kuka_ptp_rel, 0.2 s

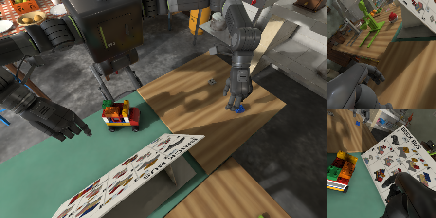R joints 140 81 -115 114 104 -67 0, 438 -326 162, 0 0 -100, 83 56 0, 52, tips 15 1 124, 15 93 125, 7 44 74, -10 41 66, -21 39 60. L joints 113 42 -107 81 103 -50 0, 625 192 95, -1 0 -100, -81 59 0, 51, tips 15 -13 124, 23 -80 125, 6 -80 125, -10 -40 66, -21 -39 60. Torso joints 207. Base. Camera 768 -229 592, -44 32 -84, 59 80 -1

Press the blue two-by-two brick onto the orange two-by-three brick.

R: GRIP(52.2)
L: PTP_REL {A1 -2.24, A2 0.24, A3 -0.07, A4 -5.01, A5 -1.30, A6 1.01, A7 0.55}
L: GRIP(51.1)
